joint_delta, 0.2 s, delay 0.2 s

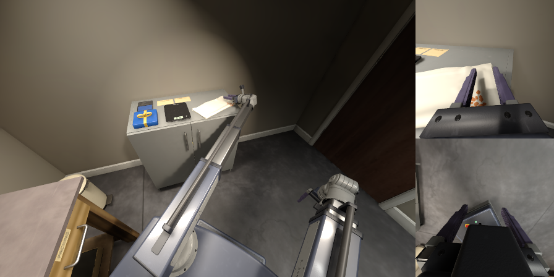R joints 14 14 16 0 -90 18, 467 -276 674, 0 0 -100, -53 -85 0, 80. L joints 0 224 228 -72 -67 -97, 997 378 844, 40 87 -28, 91 -42 0, 39. Torso joints 423. Camera 33 38 1377, 63 33 -70, 47 -88 0

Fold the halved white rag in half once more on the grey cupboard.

L510505505574496469500
